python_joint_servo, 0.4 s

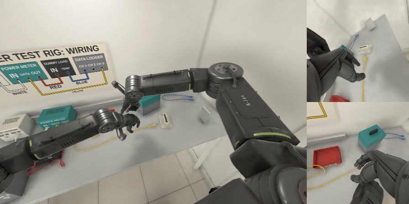R joints 92 34 -101 101 68 -67 131, 560 -61 226, 3 59 -81, 64 -63 -44, 25, tips 13 21 104, 20 58 105, 5 58 105, -8 34 56, -18 32 50. L joints 73 22 -92 97 60 -42 20, 490 -84 152, 4 -9 -100, -45 89 -10, 14, tips 13 -20 105, 13 -58 105, 5 -37 62, -8 -34 55, -18 -33 50. Torso joints 810. Base. Head -23 43. Camera 131 -34 665, 67 -28 -68, -39 -92 0
right.servo_j([1.613, 0.600, -1.755, 1.769, 1.196, -1.174, 2.290])
right.gripper.move(0.025)
right.move_thumb(0.013, 0.021, 0.104)
right.move_index(0.020, 0.058, 0.105)
right.move_middle(0.005, 0.058, 0.105)
right.move_ring(-0.008, 0.034, 0.056)
right.move_little(-0.018, 0.032, 0.050)
left.servo_j([1.271, 0.384, -1.610, 1.697, 1.039, -0.738, 0.342])
left.gripper.move(0.014)
left.move_thumb(0.013, -0.020, 0.105)
left.move_index(0.013, -0.058, 0.105)
left.move_middle(0.005, -0.037, 0.062)
left.move_ring(-0.008, -0.034, 0.055)
left.move_little(-0.018, -0.033, 0.050)
torso.move(0.810)
base.move(0.000, 0.000, 0.000)
head.move(-0.401, 0.750)

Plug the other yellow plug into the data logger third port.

right.servo_j([1.613, 0.598, -1.755, 1.766, 1.196, -1.174, 2.289])
right.move_thumb(0.013, 0.021, 0.105)
right.move_middle(0.005, 0.057, 0.105)
right.move_ring(-0.008, 0.034, 0.055)
right.move_little(-0.017, 0.032, 0.050)
left.servo_j([1.271, 0.385, -1.610, 1.696, 1.042, -0.737, 0.340])
left.move_index(0.012, -0.057, 0.105)
left.move_ring(-0.009, -0.034, 0.055)
base.move(-0.017, -0.099, 0.013)
head.move(-0.400, 0.751)
